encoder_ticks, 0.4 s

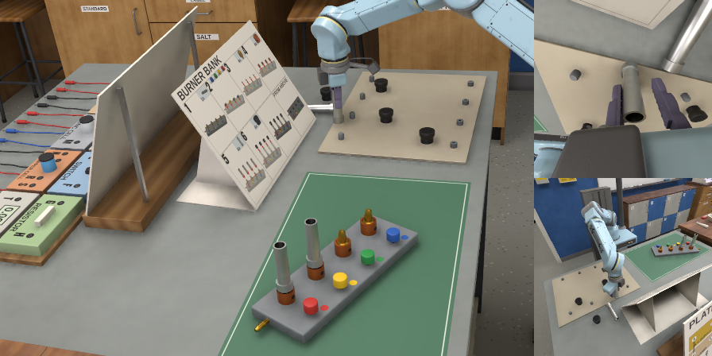R joints 40 60 36 63 -56 79 -52, 664 -266 66, 0 0 -100, 42 -91 0, 36. Torso joints 518. Base. Camera 261 1320 860, 31 -80 -52, -95 -30 -11
2500,2732,2460,2759,1407,2952,1452,36,518,0,0,2048

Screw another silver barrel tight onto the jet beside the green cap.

2500,2732,2460,2759,1407,2953,1448,10,518,0,0,2048
